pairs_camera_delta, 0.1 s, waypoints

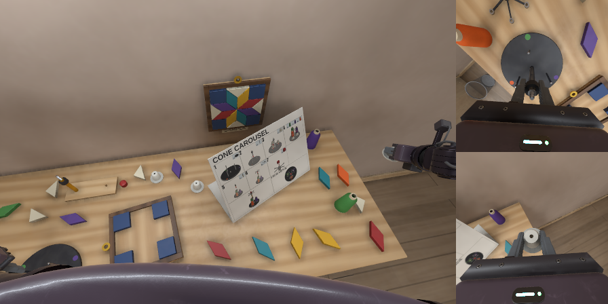R 548 -2 694, 14 -12 98, 98 18 -12, 32. L -607 348 596, 0 57 82, 54 -69 48, 25. Base. Camera 829, 0 -57 -82

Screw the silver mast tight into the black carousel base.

R: position x=+1 y=+0 z=+0 rotation rx=+0.1 ry=-0.3 rz=-0.2 grip=-32 | L: position x=+1 y=-1 z=+0 rotation rx=-0.1 ry=+27.7 rz=+39.8 grip=-25 | base forward=+0 left=+0 turn_left=+0.0
